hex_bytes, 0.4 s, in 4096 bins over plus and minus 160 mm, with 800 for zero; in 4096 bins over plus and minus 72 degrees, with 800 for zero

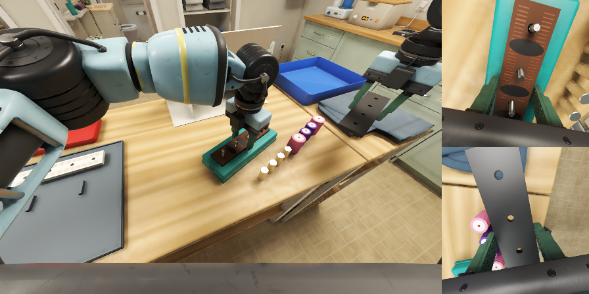R 388 239 325, 0 100 0, 66 0 -75, 55. L 66 332 299, 0 100 0, 66 0 -75, 50. Base. Head 0 51. Camera 385, 0 77 63, 100 0 0

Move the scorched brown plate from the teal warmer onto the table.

8008008008008008009668008007C07FE805800A42800800800800800
